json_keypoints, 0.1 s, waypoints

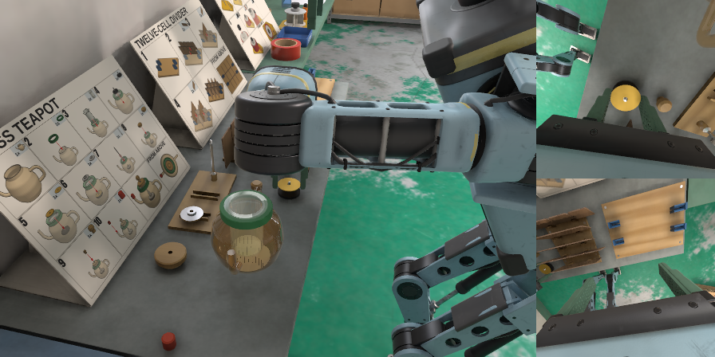R 434 -342 1073, 0 0 -100, 0 -100 0, 110. L 421 40 830, 0 0 -100, 99 17 0, 48. Base. Camera 283 830 1409, 19 -79 -58, -97 -23 0
{"right": {"points": [433.9, -341.9, 1192.6, 433.9, -276.9, 1072.6, 433.9, -406.9, 1072.6]}, "left": {"points": [420.9, 39.7, 950.4, 454.3, 46.0, 830.4, 387.0, 34.3, 830.4]}, "base": [0.0, 0.0, 0.000]}

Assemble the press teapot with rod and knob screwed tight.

{"left": {"points": [420.3, 42.3, 944.6, 451.2, 47.4, 824.7, 389.5, 36.9, 824.6]}, "base": [0.7, -0.7, 0.000]}
